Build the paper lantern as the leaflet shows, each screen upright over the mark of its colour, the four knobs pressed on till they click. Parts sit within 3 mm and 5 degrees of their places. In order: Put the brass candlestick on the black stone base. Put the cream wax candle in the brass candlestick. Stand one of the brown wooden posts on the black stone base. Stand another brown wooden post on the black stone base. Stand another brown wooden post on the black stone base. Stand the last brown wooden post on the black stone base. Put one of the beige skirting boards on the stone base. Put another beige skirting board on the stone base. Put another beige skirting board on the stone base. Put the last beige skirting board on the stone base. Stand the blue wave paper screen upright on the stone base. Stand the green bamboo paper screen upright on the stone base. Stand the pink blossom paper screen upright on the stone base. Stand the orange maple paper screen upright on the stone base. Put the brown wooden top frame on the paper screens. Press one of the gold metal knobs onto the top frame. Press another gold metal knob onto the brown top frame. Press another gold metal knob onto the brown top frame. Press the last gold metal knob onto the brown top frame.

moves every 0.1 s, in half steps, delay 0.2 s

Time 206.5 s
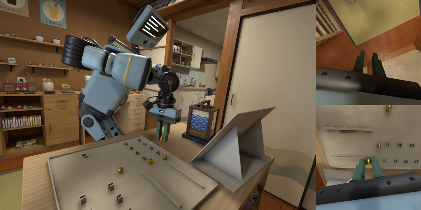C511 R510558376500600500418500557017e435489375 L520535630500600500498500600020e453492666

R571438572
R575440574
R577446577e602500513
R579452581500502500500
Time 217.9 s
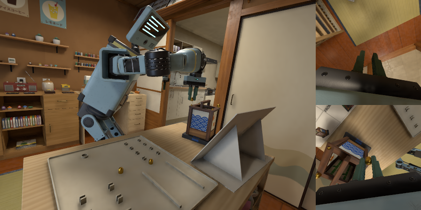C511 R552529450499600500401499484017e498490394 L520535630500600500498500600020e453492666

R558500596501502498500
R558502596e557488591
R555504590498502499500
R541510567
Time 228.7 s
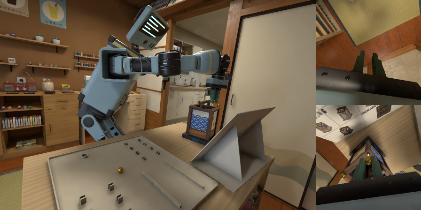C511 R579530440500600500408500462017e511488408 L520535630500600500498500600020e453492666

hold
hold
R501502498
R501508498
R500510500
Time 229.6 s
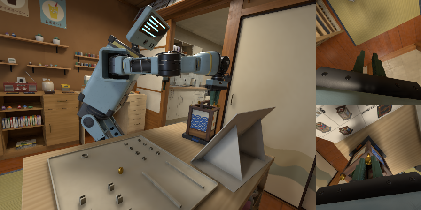C511 R579532440500600500408500461017e511489407 L520535630500600500498500600020e453492666

R500510500
R500510500e500498500
R500512500502502501500e498498499
R500512500
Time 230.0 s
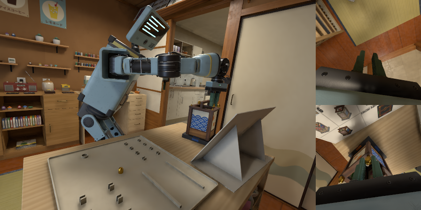C511 R579535440500600500408500461017e511490407 L520535630500600500498500600020e453492666

R498514499500500500500
R500510500
R500510500
R500512500
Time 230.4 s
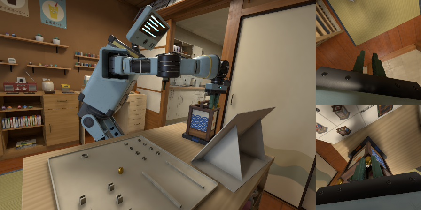C511 R579537440500600500408500462017e511490407 L520535630500600500498500600020e453491666

R500512500
hold
hold
R500500500
hold
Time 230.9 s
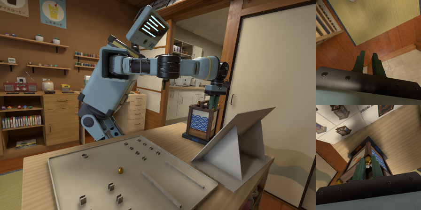C511 R579539440500600500408500462017e510491407 L520535630500600500498500600020e453491666

hold
hold
R500500500500500500515
R500500500500500500512
hold
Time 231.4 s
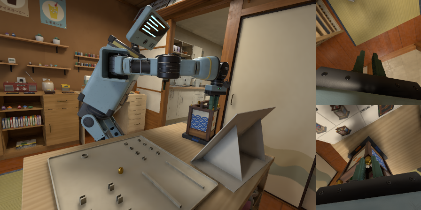C511 R579539440500600500408500462017e511491407 L520535630500600500498500600020e453491666

hold
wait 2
R501478498
R496456495
R470456477
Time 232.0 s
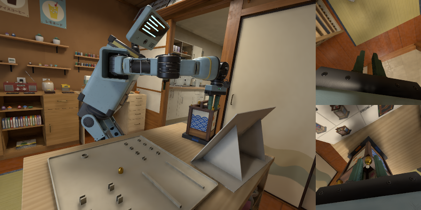C511 R579539440500600500408500462029e511491407 L520535630500600500498500600020e453491666

R438476455499500502503
R418502438500498500500
R407524434
R403534432e407510427
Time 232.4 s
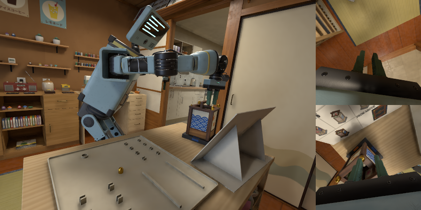C511 R573531435500600500408500462032e505489401 L520535630500600500498500600020e453491666

R405534433501498503500e403504436
R405534433
R403534432
R403536432502498501500
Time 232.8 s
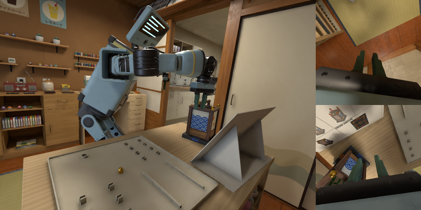C511 R553537421500600500408500461032e485491385 L520535630500600500498500600020e453492666

R405534433
R405532433499498502500
R407532434499498502500
R408534432
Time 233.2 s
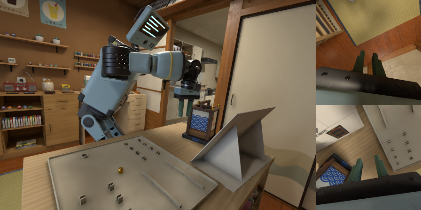C511 R532545406501600501409501460032e461493376 L520535630500600500498500600020e453492666

R406534431
R406532431500498500500
R407532434e398488517
R407534434500498500500e407492523
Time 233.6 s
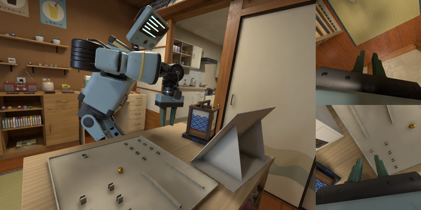C511 R511552391500600500409500459032e437490374 L520535630500600500498500600020e453492666

R408534432e413490527
R406534431e423488530
R411538434500498500500e433492529
R426558448e461500518
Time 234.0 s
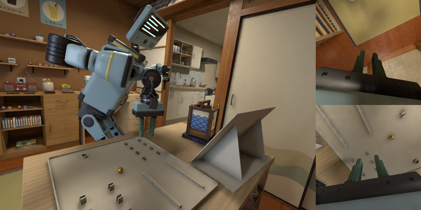C511 R490560376500600500410500457032e416488379 L520535630500600500498500600020e453491666

R447578460e484506507
R473576479e504510498
R491556495
R498528499
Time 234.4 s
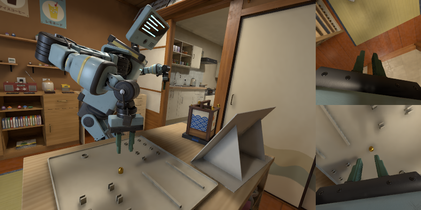C511 R474572365500600500410500456032e406487383 L520534630500600500498500600020e452491666

R500508500
hold
hold
R500518500
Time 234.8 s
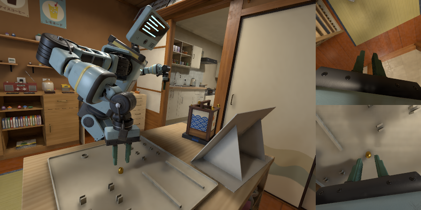C511 R473580364500600500410500456032e408488382 L520535630500600500498500600020e453491666

R500538500
R498544499
R500536500e513514494
R500520500e507510497
